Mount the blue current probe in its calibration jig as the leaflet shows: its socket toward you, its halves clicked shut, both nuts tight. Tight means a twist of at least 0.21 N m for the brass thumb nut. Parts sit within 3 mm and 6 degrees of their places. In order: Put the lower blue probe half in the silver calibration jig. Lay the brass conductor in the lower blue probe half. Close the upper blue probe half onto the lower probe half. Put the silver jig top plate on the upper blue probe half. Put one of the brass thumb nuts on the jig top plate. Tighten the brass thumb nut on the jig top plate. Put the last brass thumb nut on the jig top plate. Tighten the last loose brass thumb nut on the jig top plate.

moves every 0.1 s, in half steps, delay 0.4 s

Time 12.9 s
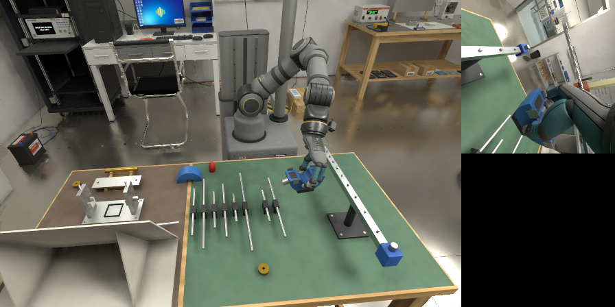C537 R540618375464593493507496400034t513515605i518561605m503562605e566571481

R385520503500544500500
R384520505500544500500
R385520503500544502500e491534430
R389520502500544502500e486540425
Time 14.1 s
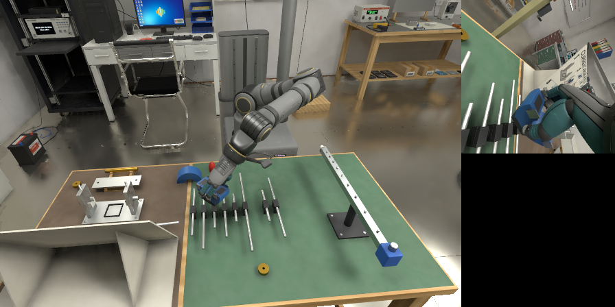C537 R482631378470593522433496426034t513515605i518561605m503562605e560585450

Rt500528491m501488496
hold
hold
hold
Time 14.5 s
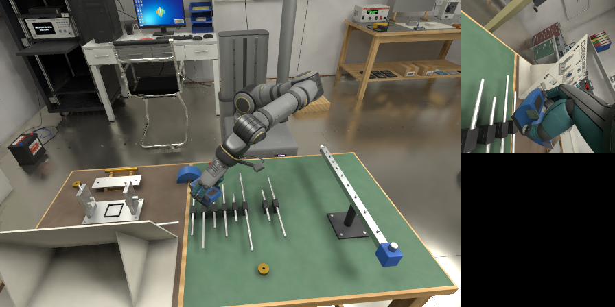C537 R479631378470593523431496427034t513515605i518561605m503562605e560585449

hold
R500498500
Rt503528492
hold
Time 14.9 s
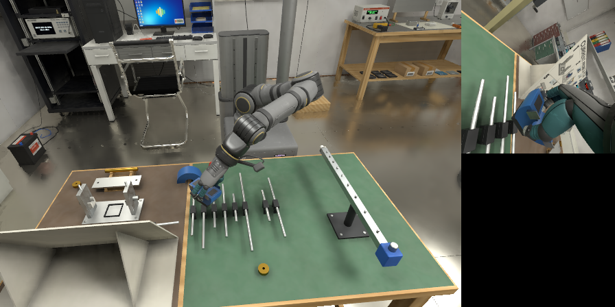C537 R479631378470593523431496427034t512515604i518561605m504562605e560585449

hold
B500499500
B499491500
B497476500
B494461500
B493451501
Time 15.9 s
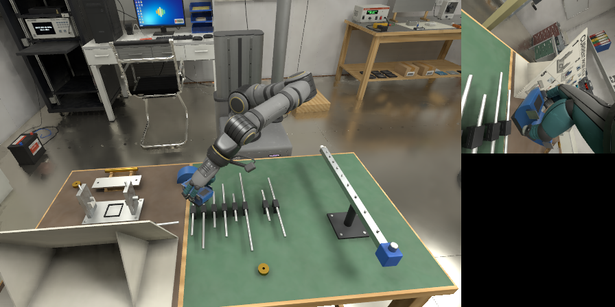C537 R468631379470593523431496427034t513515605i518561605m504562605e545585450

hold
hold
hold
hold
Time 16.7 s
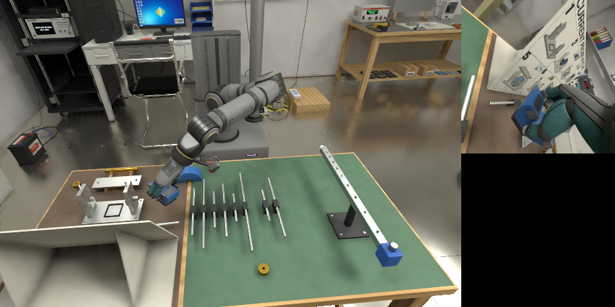C537 R450631380470593523432496427034t513515605i518561605m504562605e531585451

R409446504500540500500
R401442505500542500500
R398444506500544500500
R398448508500544500500
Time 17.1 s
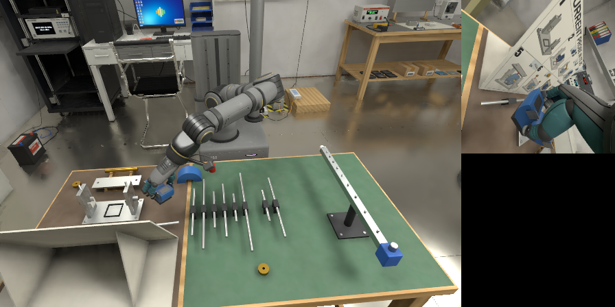C537 R444628380473593526425496434034t513515605i518561605m504562605e526586445

R401470513500544502500e402520454
R408496519500542502500e408528461
R420528521500540502500
R430546521498536500500
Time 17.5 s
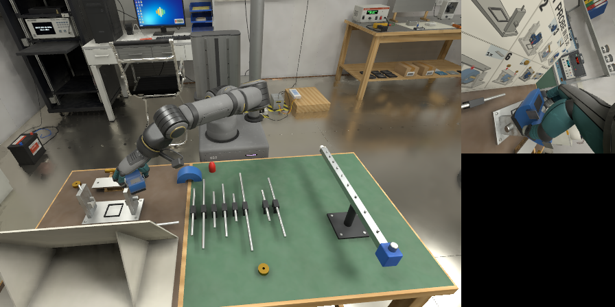C537 R427618381481593532410496457034t513515605i518561605m504562605e510587435

R449548517500526500500
R469538510500516500500
R489518504
R498506502
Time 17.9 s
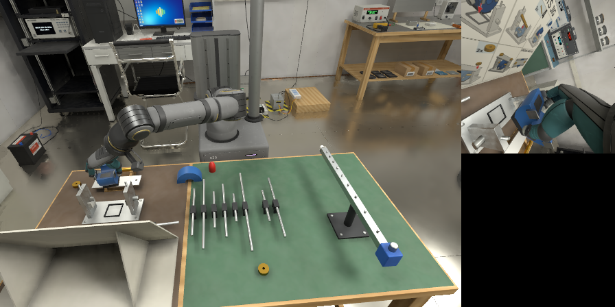C537 R413618384488593536402496479034t513515605i518561605m504562605e497591430

hold
hold
hold
R498504502505500497500
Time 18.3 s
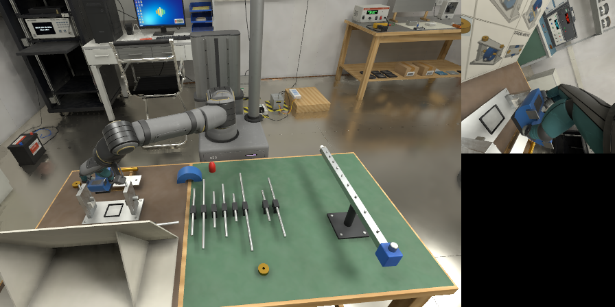C537 R406626386493593537400496492034t513515605i518561605m504562605e491595428

R495512505511502494500
R490526506519502490500
R490536506521502486500
R493550505519502488500
R493558503512500490500t503529492i498481495
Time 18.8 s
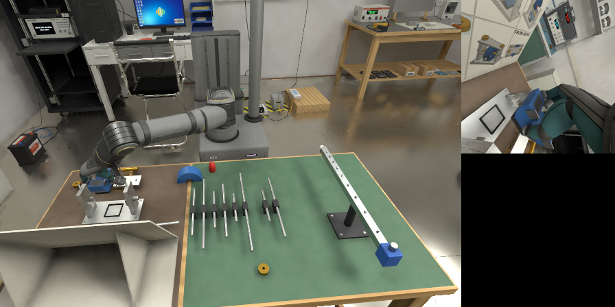C537 R406626386493592538400496492034t513515605i518561605m504562605e490595428

R498564500507500495500
R500562498505500497500
R501554496505500497500
R498540498
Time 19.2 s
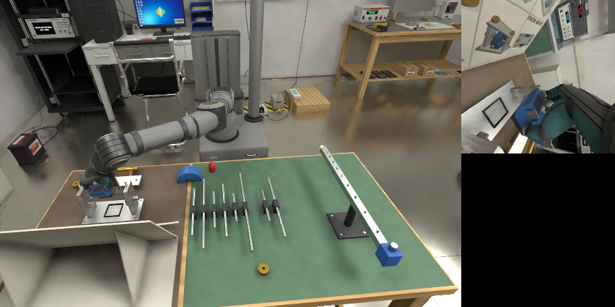C537 R404632388500587549400504493034t513515605i518561605m504562605e483599427

R498530500502500498500
R500520500t500529491
R500514500
R500510498
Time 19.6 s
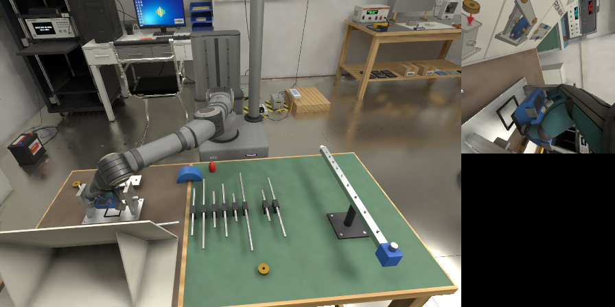C537 R404645388503585553400507494034t515515605i517561606m504561605e480605426

R495504495
R492502490t499529491
R490502492496500501500
R493502496493500503500
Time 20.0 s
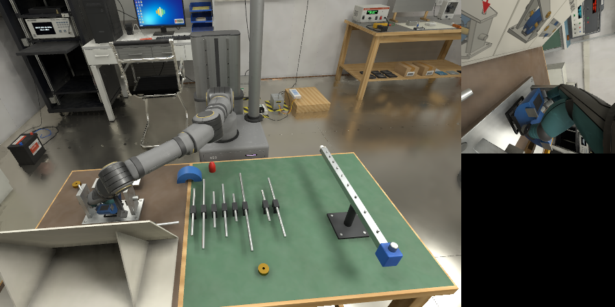C537 R404649388503584554401508494034t515515605i517561606m504561605e480606426

R496504499487498505500t499530491i501483495m502491496e536504496
R499506504484498509500
R501506506481498510500
R503506507484500509500
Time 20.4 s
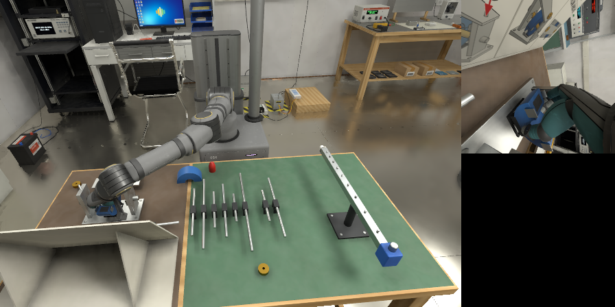C537 R404650387502585552400506494034t514513605i516560605m503559605e480607426

R505504507
R503502505496500501500
hold
hold
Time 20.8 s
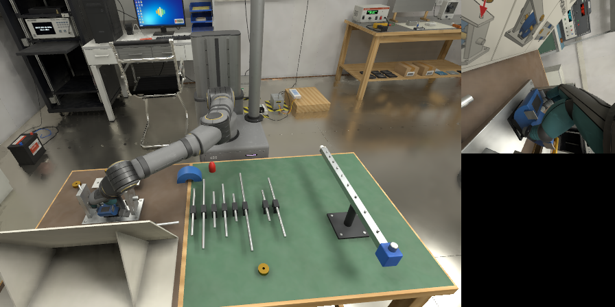C537 R403651387497590544400500493034t512514605i518560606m504561605e487607425

hold
Rt501515498i499491498m500495499
Rt500499500i500499500m500499500
Ri500501500m500501500
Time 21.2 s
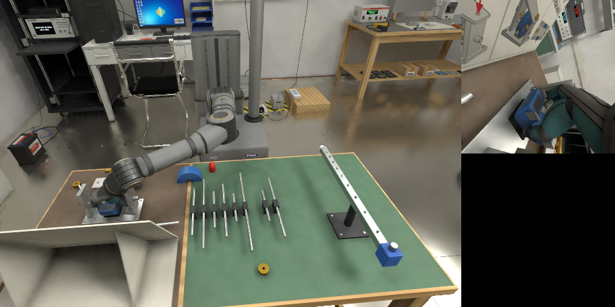C537 R404652388495591540400497493034t512514605i518560606m505561605e491607426

R502498502t500499500i500501500m500501500
Rt500499500i500502500m500502500
Rt500498500i500502500m500502500
Rt500496500i500507500m500506500
Rt501498500i500505500m499505500
Rt501500500m499502500
R498498500
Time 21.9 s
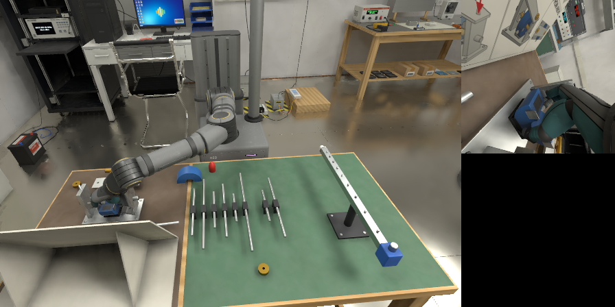C537 R404651388495591540400498493039t512512605i518563606m505564606e492607426

R498486500
R498468500t500501500i500499500
R500438500
R500416502
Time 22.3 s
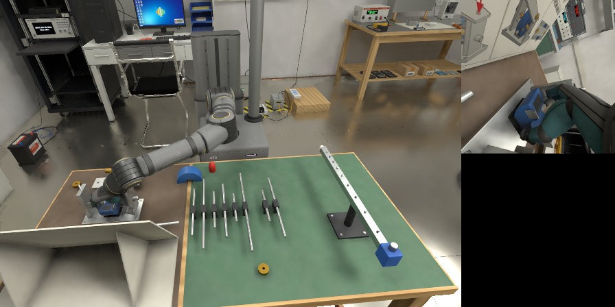C537 R404651388495591540400498493046t512509605i518568606m504568606e492607426

R499406506500496500500
R500414510498492500500t500501500i500499500m500499500
R500438518496482499500
R500466529494474499500
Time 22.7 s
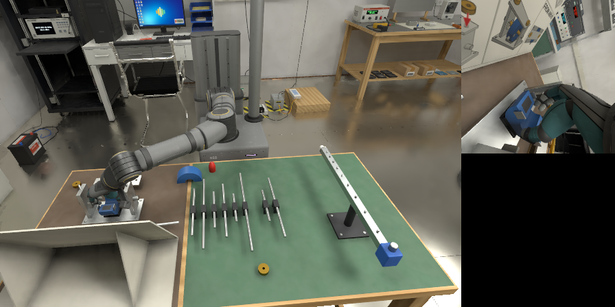C537 R404644388495591540400498493045t512510605i518568606m504568606e491604426

R498492536493466496500t500501500e555462520
R497504540491462496500t500502500i500499500m500499500
R497510542491460496500t500504499i500497499m500498499
R498510545491458496500t500502500i500499500m500499500
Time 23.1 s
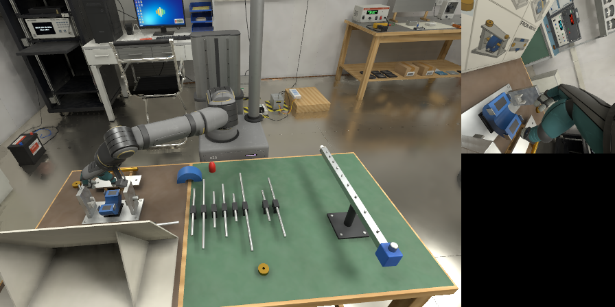C537 R404630390492592538401498486044t513511605i518567606m504567606e492596428

R499510543491458496500
R497508542491458494500i500499500
R495508542491460494500i500499500m500499500
R492506543493460492500t500501500
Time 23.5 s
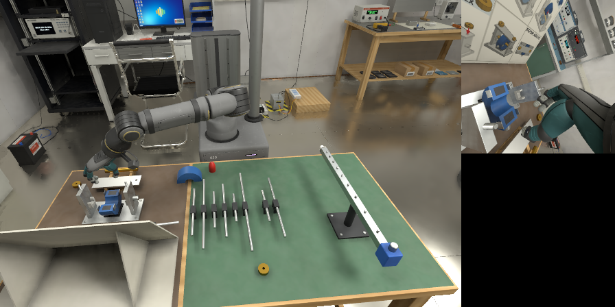C537 R403631398486595529409499459039t513514604i518565605m504565605e502584434

R490506545493460492500
R490504545493458492500i500499500
R489504543494458490500t500501500m500499500
R491502541494458490500
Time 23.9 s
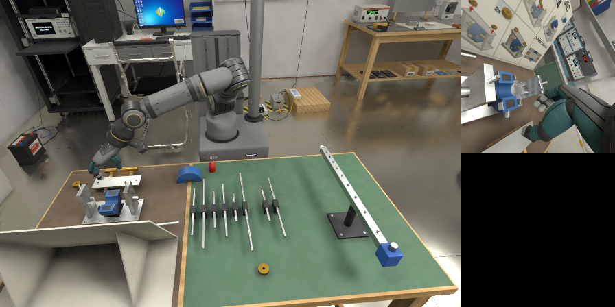C537 R402633404483596520420499440039t513513605i518565606m504565605e501572442

R491502541496458491500t500505499i500496499m500498499
R490502543496458491500t500502500i500498500m500498500
R489502543496458491500t500504500i500497500m500498500
R489502541496458489500t500500501i499500500
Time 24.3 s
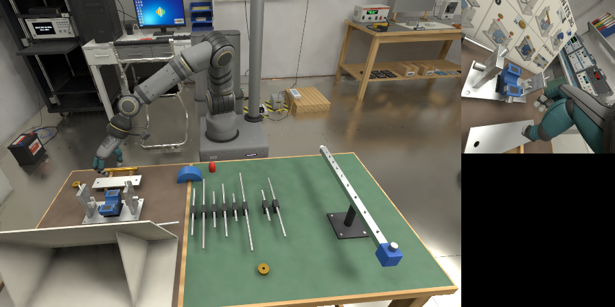C537 R400634413484598511441500419037t513514605i518564606m504564605e485555461

R489504541496458489500
R489506539496458489500m500499500
R489506541498458489500t500500499
R489506541500460490500t500501499i501499500m500499500e458522476
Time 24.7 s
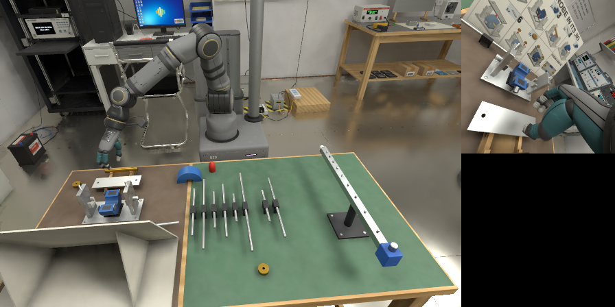C537 R399634419487599506461500408032t513518604i518561605m504562605e479553468

R491508539500462490500e458526476
R493512533500468490500
R495514523502476492500
R495514513501486496500
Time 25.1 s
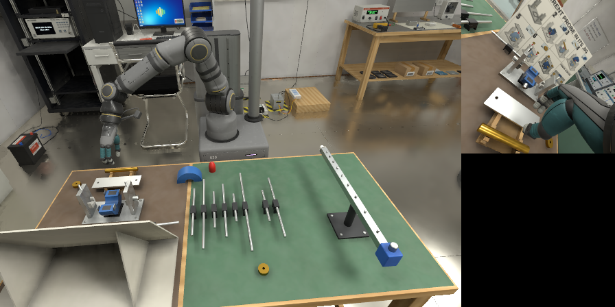C537 R397635427493600501487500401032t513517605i517562605m504561605e471555467

R499510504
R500506500500498500500
R500502500
hold
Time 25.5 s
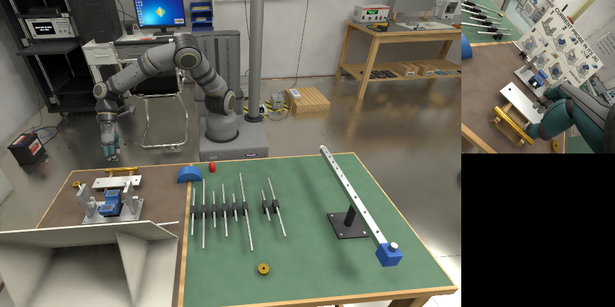C537 R396638432498600501507501400030t513518604i518561605m504561605e463560463

hold
hold
R500510498t500502500i500499500m500499500
R502524498t500506499i499496499m500498499
R502546498t500499500i499500500m499500500
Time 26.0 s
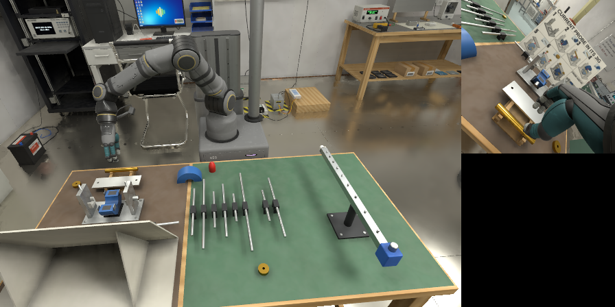C537 R395639433498600501508501400030t513518604i518561605m504561605e463560462

R502560498t500503500i500498500m500499500
R500562498t500499501i500500501
R500554498t500502500i500499500
R500538500t500506499i500496499m500498500
R502524500t499500500i500499500m500499500
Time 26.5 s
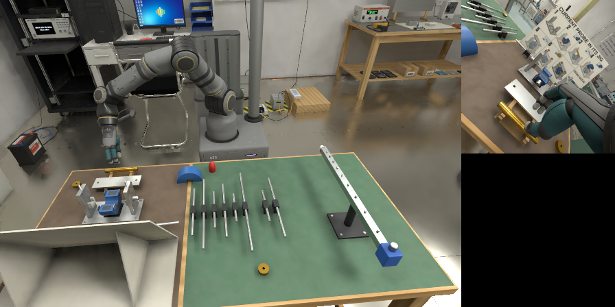C537 R396643433498600501508501400025t513521604i517558605m504560605e462561461

Rt500498500i500501500
hold
hold
Rt500502500i500498500m500498500
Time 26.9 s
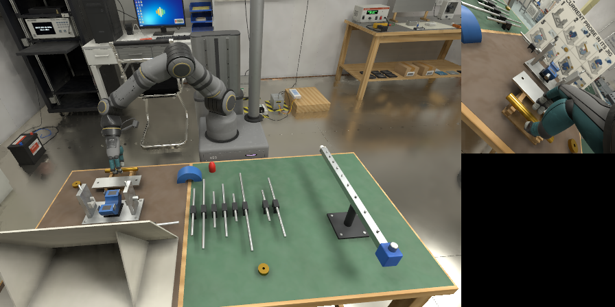C537 R396653432498600501508501400024t513522604i517557605m504559605e458565459

Rt500504500i500496500m500496500
Rm500496500
Rt500504500i500496500m500496500
Ri500496500m500496500
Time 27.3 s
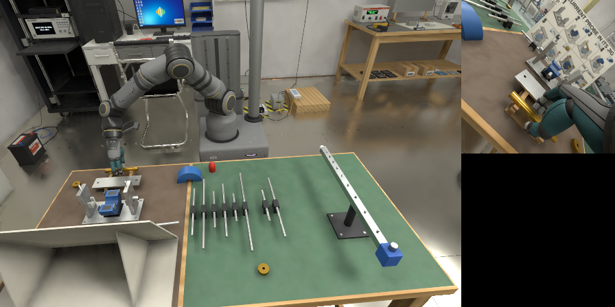C537 R396654433498600501508501400025t513521604i517558605m504558605e458565459

Rt500503500i500496500m500496500
Rt500503500i500496500m500496500
Rt500503500i500496500m500495500
Rt499500500i501500500m499500500
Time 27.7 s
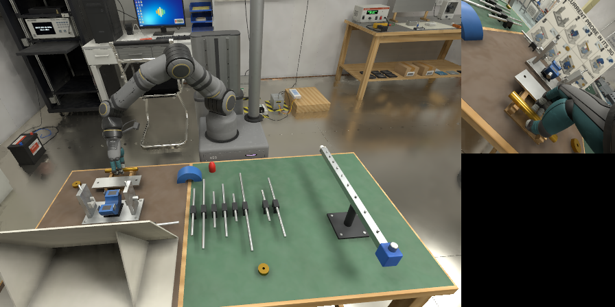C537 R396654433498600501508501400015t513525604i517553605m504553605e458565459

Rt500504499i500498499m500499499
Rt501509497i500496498m500499498
Rt501511497i499494498m500497499
Rm500497499
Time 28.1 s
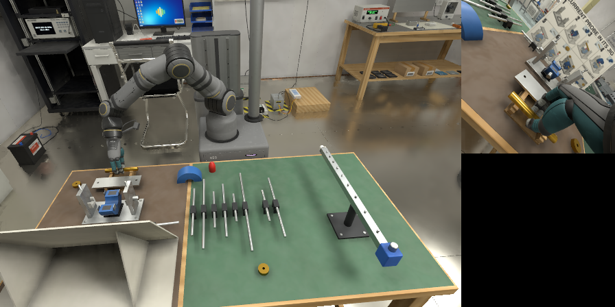C537 R396654433498600501508501400012t513526605i518550605m503550606e458565459

Rm500496499
Ri500493498
hold
hold
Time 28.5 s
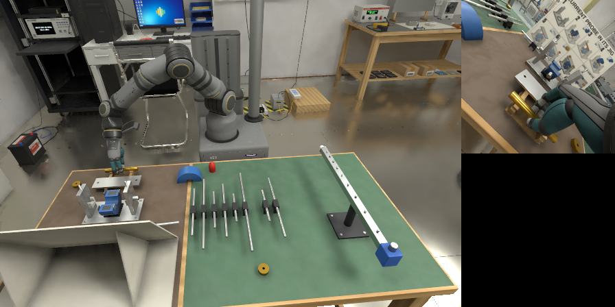C537 R396654433498600501508501400010t513528604i518550605m503550605e458565459

R500488498
R501474496
R503446488
R508424475
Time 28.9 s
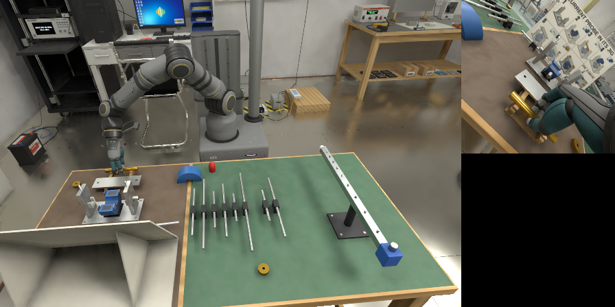C537 R396654433498600501508501400010t513528604i518550605m503550605e458565459

R512408454
R516406436e538478504
R517418416
R518432400
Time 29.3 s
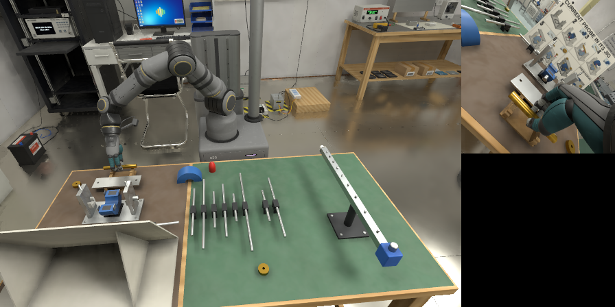C537 R396646431498600501508501400010t513527604i518550605m503550605e461562461

R517444385
R519450379
R516454381
R516462389
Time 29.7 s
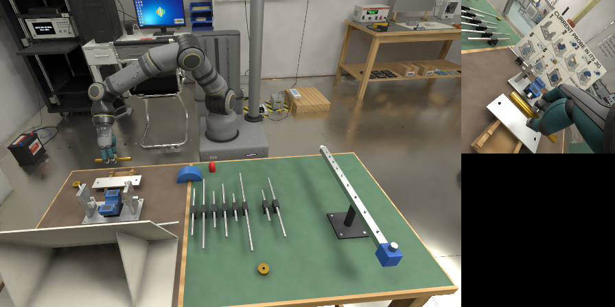C537 R399632419498600501508501400010t513527604i518550605m503550605e466559461

R514486411
R510512437
R505530466e499520477
R503534486
